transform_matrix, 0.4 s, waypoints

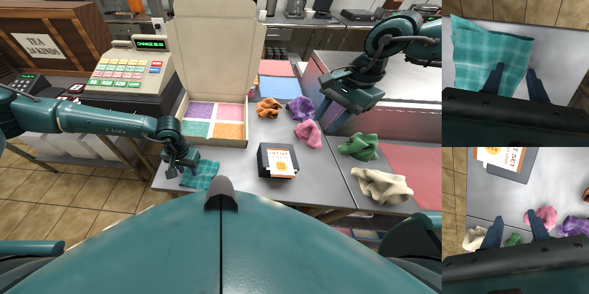R 426 -306 203, 0 0 -100, 91 42 0, 44. L 369 121 14, -1 -7 -100, 24 97 -7, 42. Base. Head 0 52. Camera 104 0 496, 62 0 -79, 0 -100 0
right matrix: -0.416 0.909 -0.001 0.426 0.909 0.416 0.002 -0.306 0.002 0.000 -1.000 0.203; gripper: 0.044
left matrix: -0.971 0.238 -0.014 0.369 0.238 0.969 -0.066 0.121 -0.002 -0.068 -0.998 0.014; gripper: 0.042
base: 0.000 0.000 0.000
head: 0.001 0.908

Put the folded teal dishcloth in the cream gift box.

right matrix: -0.416 0.910 -0.001 0.426 0.910 0.416 0.002 -0.306 0.002 0.000 -1.000 0.203
left matrix: -0.971 0.237 -0.022 0.368 0.238 0.968 -0.076 0.118 0.003 -0.079 -0.997 0.013; gripper: 0.033
head: -0.002 0.906
